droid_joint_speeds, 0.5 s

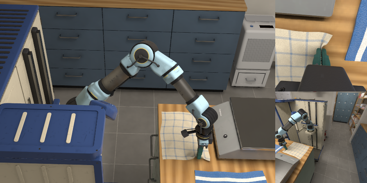R joints 72 41 -44 98 32 54 -37, 43 -666 915, -2 0 -100, -100 2 2, 2. Torso joints 630. Camera -980 -383 2242, 73 0 -68, 2 -100 2

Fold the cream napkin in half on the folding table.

[-0.70, 0.06, -0.41, 0.14, -0.44, -0.13, 0.59, 1.00, 0.000]
